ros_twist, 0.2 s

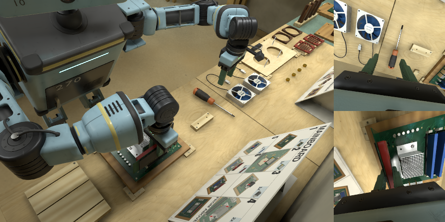R 492 35 81, 0 0 -100, -100 -1 0, 18. L 435 428 132, 0 0 -100, 14 -99 0, 59. Base. Camera 779 -249 721, -45 49 -75, 66 74 8

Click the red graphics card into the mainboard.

right_twist: {linear: {x: 0.001, y: 0.005, z: -0.006}, angular: {x: 0.00, y: 0.00, z: 0.00}}
right_gripper: {position: 0.000}
left_twist: {linear: {x: 0.000, y: 0.000, z: 0.000}, angular: {x: 0.00, y: 0.00, z: 0.00}}
left_gripper: {position: 0.059}
cmd_vel: {linear: {x: 0.000, y: 0.000}, angular: {z: 0.00}}
